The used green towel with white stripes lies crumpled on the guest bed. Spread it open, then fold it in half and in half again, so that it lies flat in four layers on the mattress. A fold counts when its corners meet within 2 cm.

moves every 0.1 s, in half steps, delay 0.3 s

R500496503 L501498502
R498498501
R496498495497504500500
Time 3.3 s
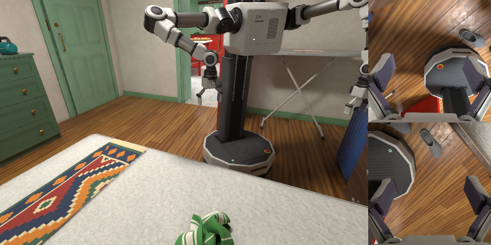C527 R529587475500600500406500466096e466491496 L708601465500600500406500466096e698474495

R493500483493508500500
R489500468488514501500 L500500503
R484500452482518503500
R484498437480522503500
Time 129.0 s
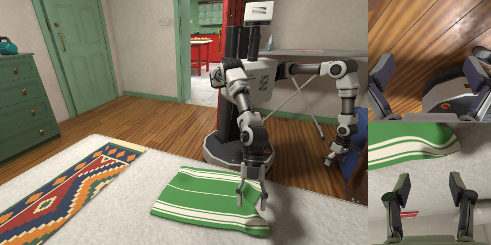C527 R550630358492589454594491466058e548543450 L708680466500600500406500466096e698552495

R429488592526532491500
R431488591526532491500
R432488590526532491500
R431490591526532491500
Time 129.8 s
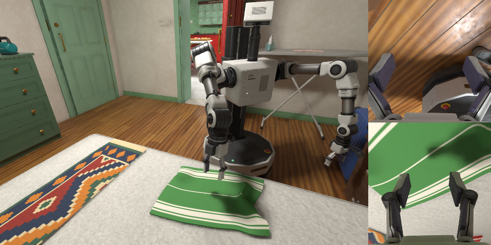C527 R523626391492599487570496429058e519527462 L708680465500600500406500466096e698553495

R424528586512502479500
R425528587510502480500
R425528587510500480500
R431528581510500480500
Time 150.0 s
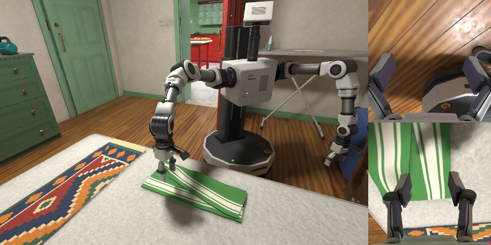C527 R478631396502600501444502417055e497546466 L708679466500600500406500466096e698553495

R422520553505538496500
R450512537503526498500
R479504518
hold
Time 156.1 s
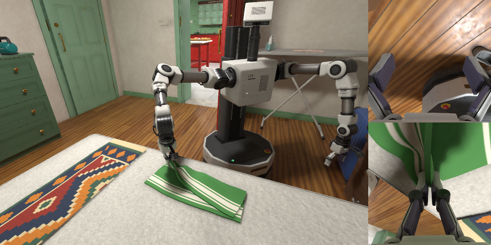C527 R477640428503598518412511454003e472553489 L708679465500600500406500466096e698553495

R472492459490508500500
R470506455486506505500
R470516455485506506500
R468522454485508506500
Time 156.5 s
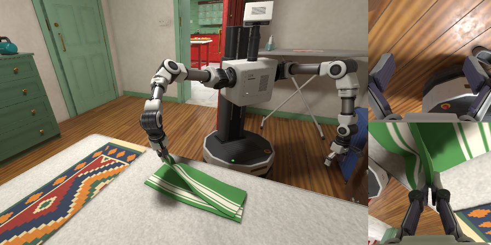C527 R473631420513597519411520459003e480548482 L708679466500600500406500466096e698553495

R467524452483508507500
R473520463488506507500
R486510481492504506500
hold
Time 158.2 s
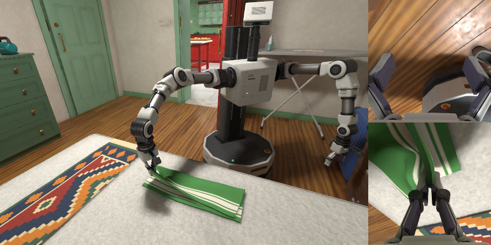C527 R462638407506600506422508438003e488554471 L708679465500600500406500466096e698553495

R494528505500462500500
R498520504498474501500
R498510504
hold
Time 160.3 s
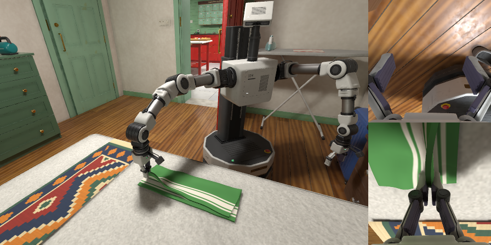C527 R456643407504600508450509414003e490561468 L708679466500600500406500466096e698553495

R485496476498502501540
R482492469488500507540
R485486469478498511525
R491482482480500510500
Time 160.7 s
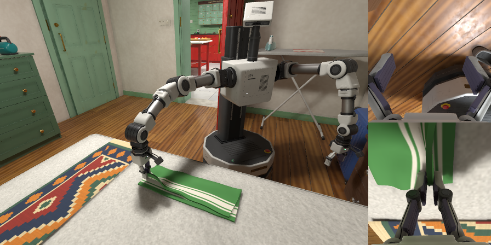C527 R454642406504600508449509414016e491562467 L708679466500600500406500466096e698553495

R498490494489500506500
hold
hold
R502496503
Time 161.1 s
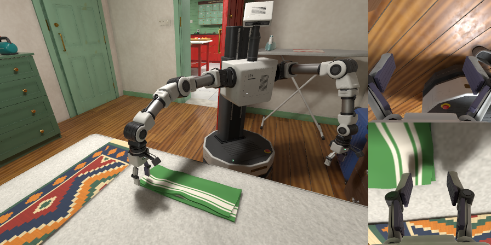C527 R452641400498600498450497414051e491563466 L708679466500600500406500466096e698553495

hold
hold
R504496505
hold
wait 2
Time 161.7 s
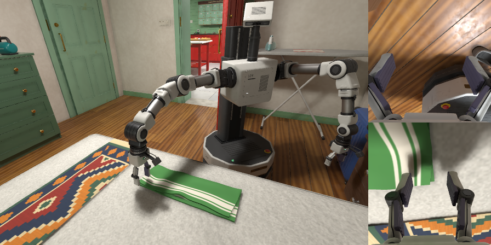C527 R452641400498600497450496414052e491561467 L708679465500600500406500466096e698553495

R508462507498506501500
R517432510498514501500
R535426504497524500500
R552452494499532498503
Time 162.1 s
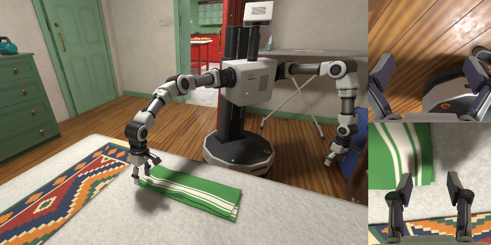C527 R452641401498600497449496414051e490561467 L708680465500600500406500466096e698553495

R569480479502536499500
R579492469503538498500
R584496465503540498500
R584498465502542496500
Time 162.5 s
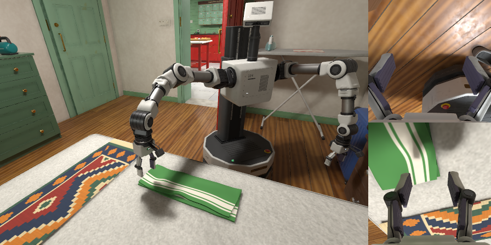C527 R459630400497600496435495424055e488550472 L708679466500600500406500466096e698553495

R584498465502542496500
R583498464500542497500
R583498464500540497500
R581500465499540496500
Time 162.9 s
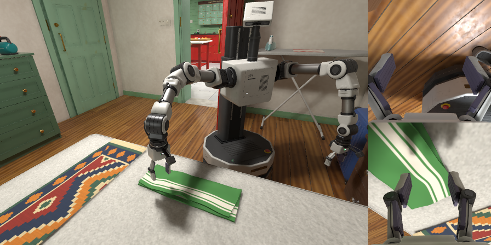C527 R475630393498600499417497444054e497548465 L708680465500600500406500466096e698553495

R579500466498540497500
R576500469493540500500
R572500469488538501500
R569500469487538502500
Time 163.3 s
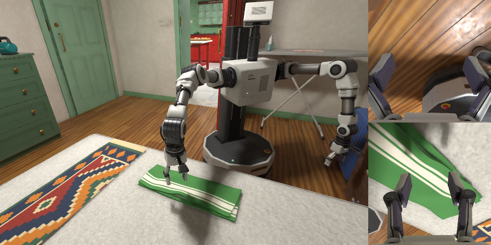C527 R491630385499600500405499469054e508548458 L708680465500600500406500466096e698553495

R569502469487538502500
R569502469485538503500
R567502470485538503500
R569500469485540503500
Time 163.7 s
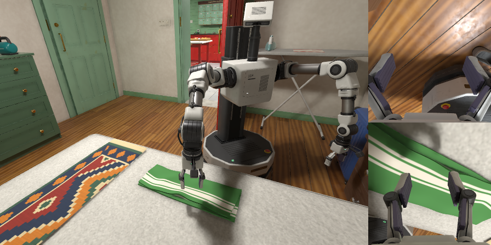C527 R505631378496600494400496496054e517547455 L708679466500600500406500466096e698552495

R569502469485540503500
R569502469486538505500
R567502470486538505500
R564500472487536502500
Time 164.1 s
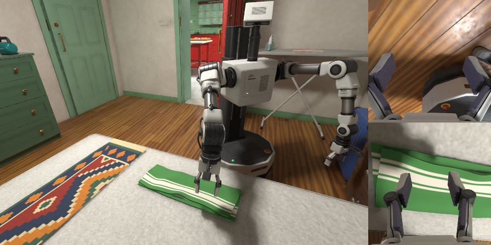C527 R519632372491599486403494523055e527545452 L708679465500600500406500466096e698552495

R544500482491524502500
hold
hold
hold
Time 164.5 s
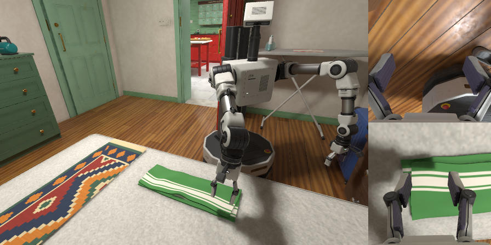C527 R532633366484597481412495547055e539547449 L708680465500600500406500466096e698552495

hold
hold
hold
R500498503
hold
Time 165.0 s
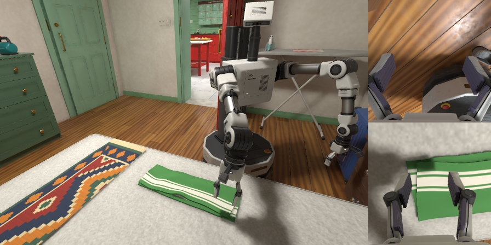C527 R532633365484597481413495548055e541548449 L708679465500600500406500466096e698552495

hold
R501518502502500499500
R504540502503500498500
R505556504505500496500
R505556504505500496500
R502548503
R502540503
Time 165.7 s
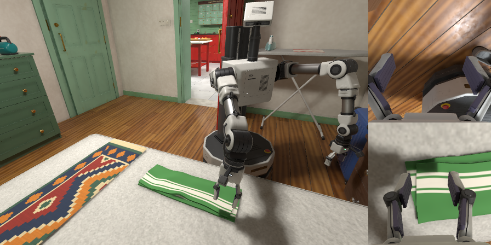C527 R532637365484597482413495548055e541552448 L708679466500600500406500466096e698552495

R501522504
hold
hold
R500502503
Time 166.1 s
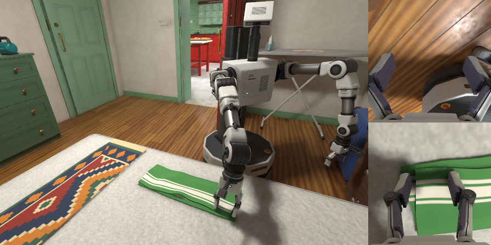C527 R533647365486598484412495548055e542561446 L708680465500600500406500466096e698552495

hold
hold
R493500508500500500490
R485498513500500500490
R479496515500500500490
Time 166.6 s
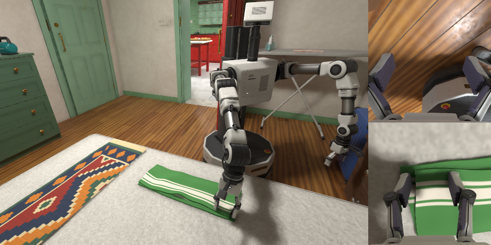C527 R533648365486598484412495548055e542561446 L708680466500600500406500466096e698552495

R479494515
R479494515
R481494514500502500490
R486496511500502500490
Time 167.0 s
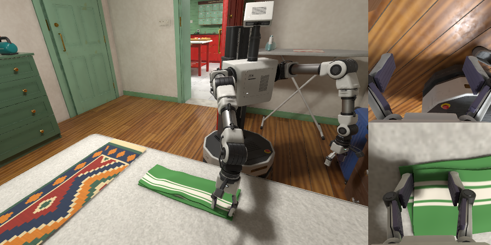C527 R530647367486598484412495548051e541559446 L708680466500600500406500466096e698552495

R495498506500500500490
R500500503500500500490
R500502503501500502490
R500504503501500502490
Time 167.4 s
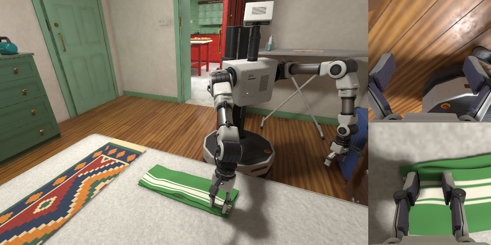C527 R527647369486598484413495549033e538556447 L708679466500600500406500466096e698552495

R501508504503498500490
R501508504502498499491
R501508504502500499493
R501510504502500499494
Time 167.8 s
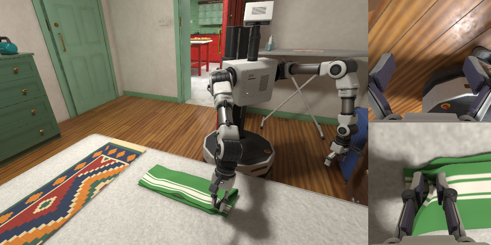C527 R527646369485598484413495549015e537556447 L708679466500600500406500466096e698553495

hold
R501510504
hold
hold
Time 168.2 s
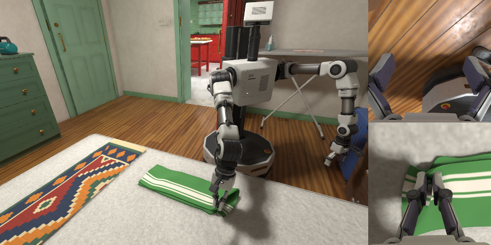C527 R527645369486598484412495548008e537556447 L708680466500600500406500466096e698553495

R504490502
R508468501
R516448495
R522442493500500500500
R519458496
R509480498
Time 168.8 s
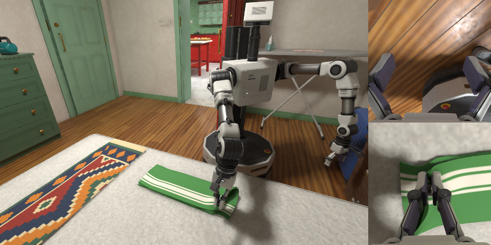C527 R528642368486598484412495548005e538554448 L708680465500600500406500466096e698553495

hold
R500498503
hold
hold
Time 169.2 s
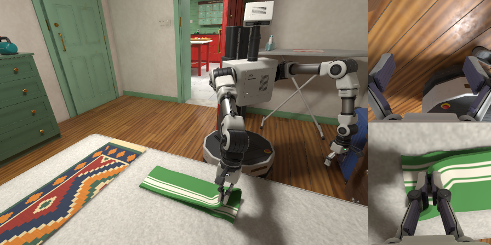C527 R531636367486598484412495548005e539551448 L708679465500600500406500466096e698552495

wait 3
R502512496
R506528491
R506540488
R506536488
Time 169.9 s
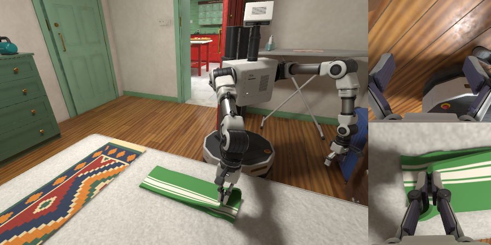C527 R531636367486598484412495548005e539550448 L708679465500600500406500466096e698552495

R504522492
hold
hold
hold
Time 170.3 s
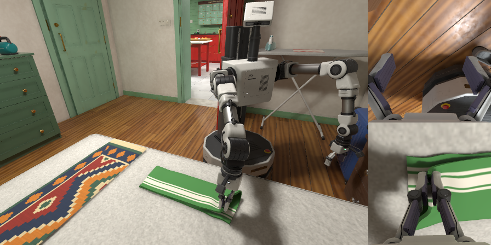C527 R531642365486598485412495548005e541559446 L708680465500600500406500466096e698552495

hold
hold
R506496501
R512494499500500500531
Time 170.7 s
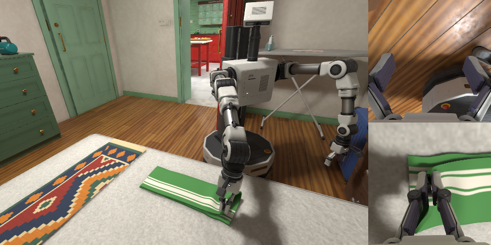C527 R532644364486598485412495548005e542561446 L708679465500600500406500466096e698552495

R522494493
R527494490498500501540
R532494489498500501533
R530488490500500500513
R524468492
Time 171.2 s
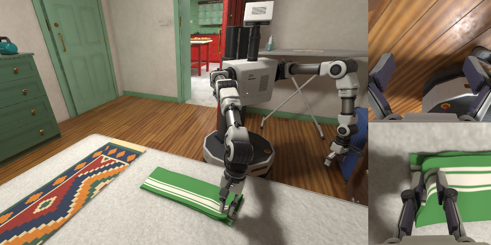C527 R534643362486598485412495548031e543563446 L708679466500600500406500466096e698552495

R516448495
R510424500
R505420504
R504442505
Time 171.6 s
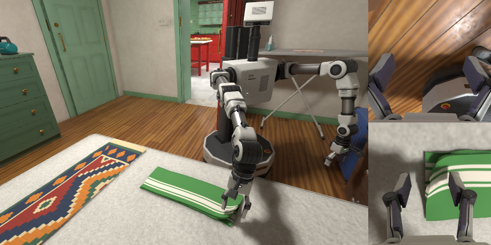C527 R540640360486598485412494548056e547568445 L708680465500600500406500466096e698552495

R502474506
hold
hold
hold
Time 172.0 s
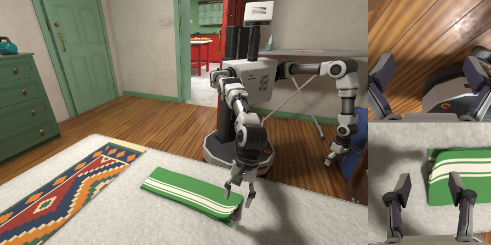C527 R541627359486598484412495548056e548561446 L708679466500600500406500466096e698552495

hold
hold
R500498507
hold
R500498507
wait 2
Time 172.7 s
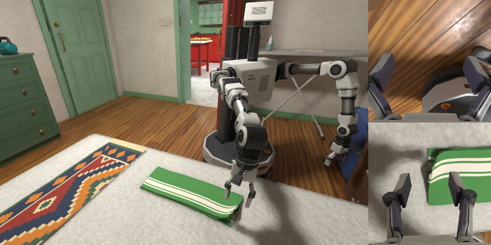C527 R541627359486598485412495548056e548560446 L708680465500600500406500466096e698552495

hold
R503508515500504513500
R507520522499508528500
R511526529499510536500
R511526529500510537500
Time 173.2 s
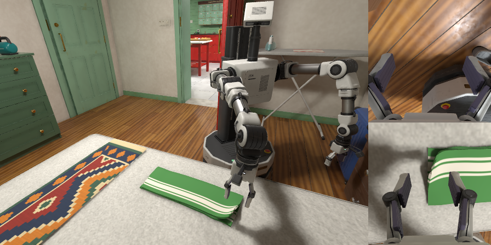C527 R541628360486598485412495548056e548559446 L708680465500600500406500466096e698552495

R509526528500510537500
R506528528499510536500
R503532525497508530500
R497532522498506521500
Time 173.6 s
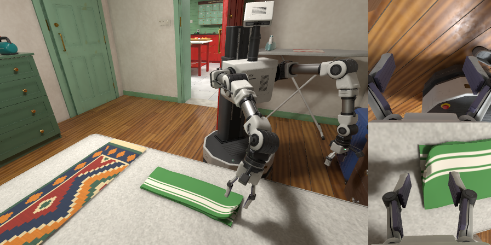C527 R542632364466593486418478553056e554556447 L708680465500600500406500466096e698552495

R489530518
R480526517501502504500
R475516516
R475504516
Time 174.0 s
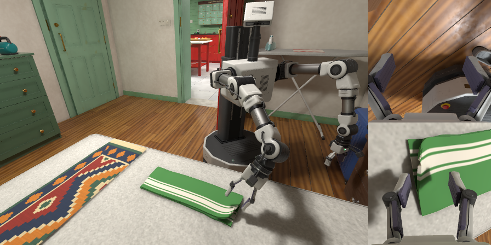C527 R543639368447584487427463558056e561560447 L708680465500600500406500466096e698552495

R476490515
R481480511
R484476509
R487476510
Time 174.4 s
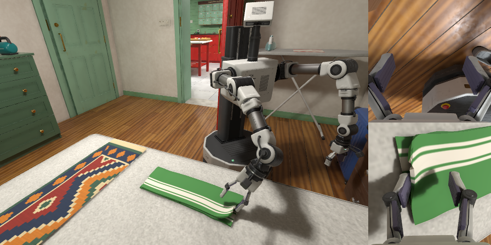C527 R538643371445583488428461558056e559559446 L708680465500600500406500466096e698552495

hold
hold
hold
R500496503
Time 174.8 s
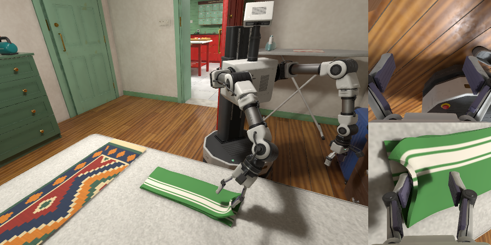C527 R535639372445583488428461558056e556554447 L708680466500600500406500466096e698552495

R500496503
R498494501
R500496500
R500496500
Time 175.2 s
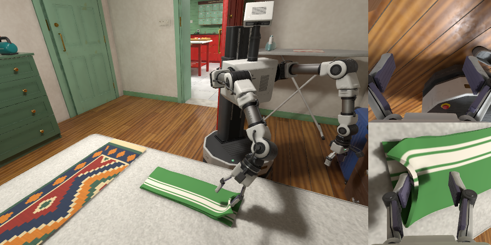C527 R535639373445583488428461558056e555553447 L708680465500600500406500466096e698552495

hold
hold
hold
R515504497
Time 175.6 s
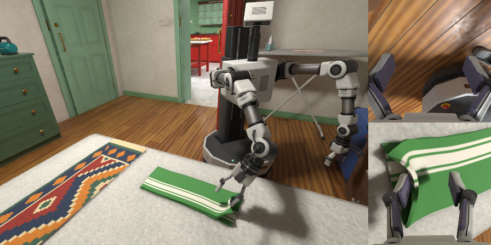C527 R534638372445583488428461558056e555553447 L708680465500600500406500466096e698552495

R527510490
R537512485
R539506486
R543490488
R542472489
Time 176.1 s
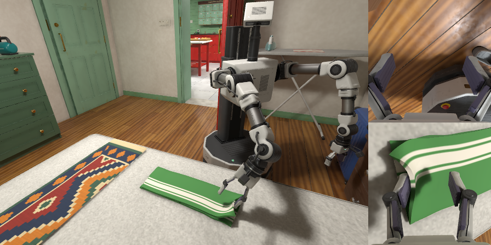C527 R538640371445583488428461558056e557556447 L708680466500600500406500466096e698552495

R532448496
R518434504
R508446507
R502474506
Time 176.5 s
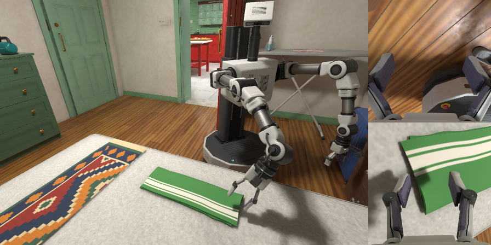C527 R546637368445583488428461558056e563562447 L708680465500600500406500466096e698552495

hold
hold
hold
hold
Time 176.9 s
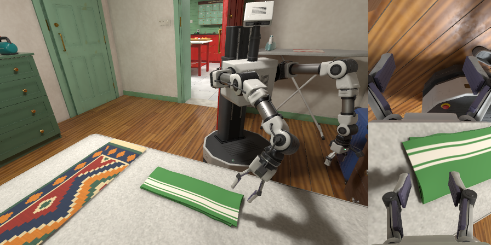C527 R547630368445583488428461558056e564555448 L708680466500600500406500466096e698552495

R488512491490494490505
R476528478483490480510
R469538471484488475500
R469542471489486476504
R470542473492486479500
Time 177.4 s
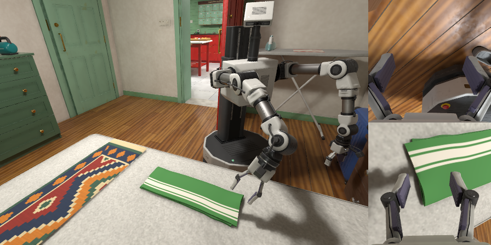C527 R546631367449584484426466558066e563554448 L708680465500600500406500466096e698552495

R471540477494488482500
R477538482498492487500
R483536490500494493500
R486530498
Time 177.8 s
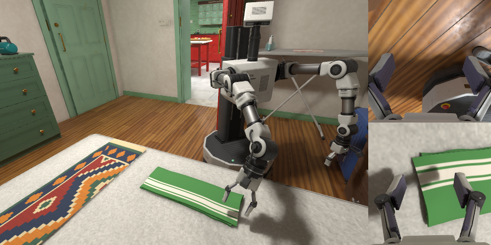C527 R540640361464590474417482553070e554556447 L708680466500600500406500466096e698552495

R487522502
R484512509
R483502510500500500500
R480496513503500500500
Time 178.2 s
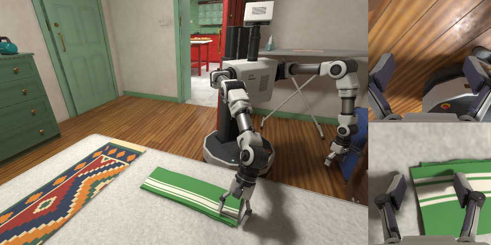C527 R537647359469591473415485550070e551563446 L708680465500600500406500466096e698552495

R481494511507500502500
R481492511514500505500
R484490512519500509500
R490492510515500507500
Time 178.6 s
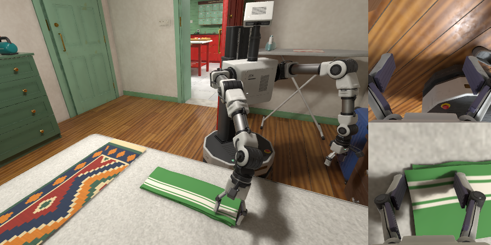C527 R533648360469591474415485550070e549563446 L708680465500600500406500466096e698552495

hold
hold
hold
hold
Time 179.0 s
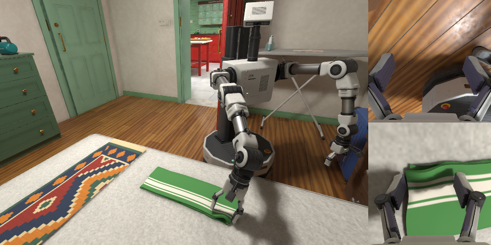C527 R531647361465592483415477548070e549568445 L708680465500600500406500466096e698552495

hold
hold
R502498506
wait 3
R509472498489500496500
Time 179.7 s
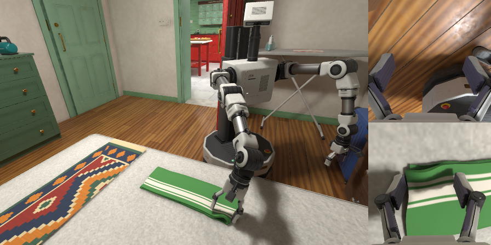C527 R531647362465592483415477548070e549569445 L708680465500600500406500466096e698552495

R519450499481500491500
R530444510485498486500
R536464528498496484494
R539484543514494482500
R538494551525494484500
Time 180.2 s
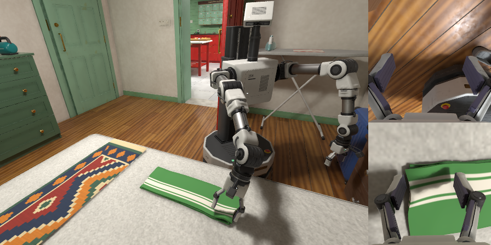C527 R532643361468592478415482549070e548560446 L708680465500600500406500466096e698552495

R527498540522496489500
hold
R505500506503500498500
hold
